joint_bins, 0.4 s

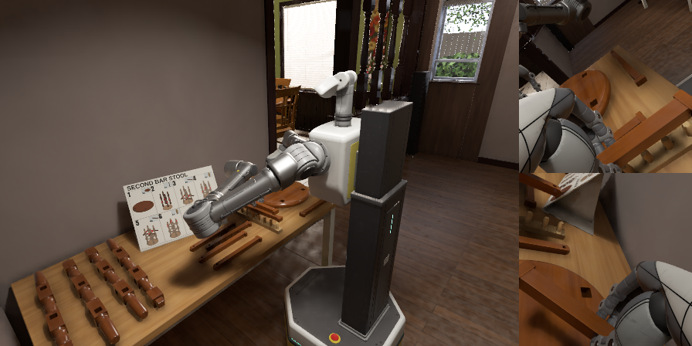R joints 30 46 -32 124 56 -75 6, 572 -173 720, 1 -1 -100, 61 79 0, 14, tips 16 34 134, 24 64 135, 6 64 136, -11 64 131. L joints 31 62 -43 144 77 -65 -14, 398 144 723, 0 0 -100, 0 100 0, 14, tips 16 -32 134, 25 -63 135, 7 -63 135, -11 -62 131. Torso joints 541. Base. Camera -511 1034 1411, 65 -65 -39, -72 -69 -4

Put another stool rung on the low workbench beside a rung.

115 151 135 154 170 133 82 1 128 128 128 128 128 128 128 128 128 128 128 128 128 128 128 128 128 128 128 0 128 128 128 128 128 128 128 128 128 128 128 128 128 128 128 128
